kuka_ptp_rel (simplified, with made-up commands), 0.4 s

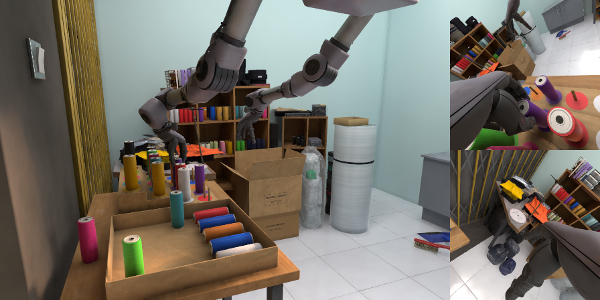R joints 27 -14 48 -22 -40 15, 624 -129 184, 0 0 -100, 100 0 0, 96, tips 15 -12 123, 26 105 124, 5 106 125, -16 106 122, -40 102 103. L joints 25 9 56 44 -68 -75, 542 256 153, 1 0 -100, -51 86 -1, 31, tips 15 -23 124, 22 -69 125, 5 -70 125, -12 -43 56, -28 -40 51. Torso joints 732. Base. Camera -468 692 420, 82 -53 -20, -55 -84 -2

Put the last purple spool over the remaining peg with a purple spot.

R: PTP_REL {A1 -0.02, A2 0.01, A3 0.05, A4 0.02, A5 -0.03, A6 -0.03}
L: PTP_REL {A1 0.47, A2 -0.10, A3 -1.66, A4 0.23, A5 0.85, A6 -0.90}
L: GRIP(16.8)
L: SET_thumb({thumb_x 0.7, thumb_y 2.1, thumb_z 0.9})
L: SET_index({index_x 0.5, index_y -1.1, index_z 0.4})
L: SET_middle({middle_x 0.0, middle_y -0.6, middle_z 0.9})
